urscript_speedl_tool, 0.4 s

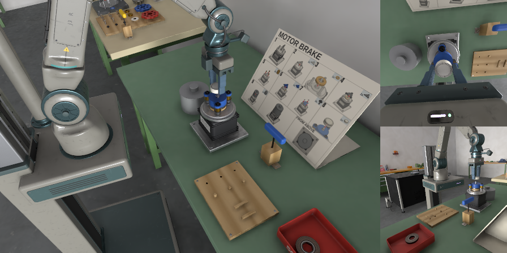R 44 530 723, -1 100 0, 44 0 -90, 43. Base. Camera 737, -6 70 72, 100 8 0

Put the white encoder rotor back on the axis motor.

speedl(in_tool([0.001, -0.003, 0.021, 0.00, 0.00, 0.00]), a=5)
rq_move(179)
set_base([0.000, 0.000, 0.000])
